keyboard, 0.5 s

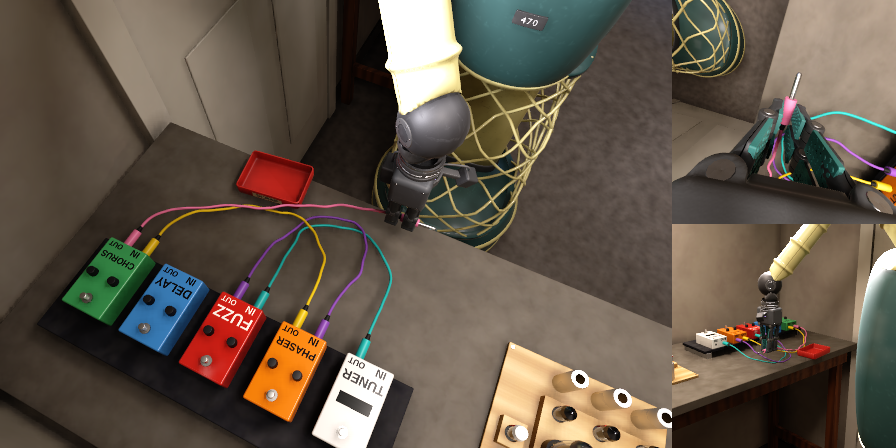R 121 628 341, 0 100 0, -39 0 -92, 13. Camera 1575, 1 89 45, 100 -1 0

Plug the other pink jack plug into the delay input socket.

> a29 r77 w10 e13 x13
